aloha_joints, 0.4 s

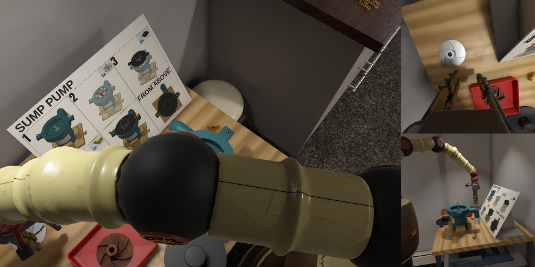R joints -46 51 21 56 0 52 43, 550 546 90, -1 -1 -100, 6 -100 1, 46. Torso joints 259. Camera 208 336 942, 36 -25 -90, -59 -81 -1
[-0.809, 0.894, 0.370, 0.980, 0.002, 0.903, 0.750, 0.35, 0.259]

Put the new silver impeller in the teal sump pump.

[-0.806, 1.142, 0.218, 0.704, -0.003, 1.069, 0.840, 0.35, 0.259]
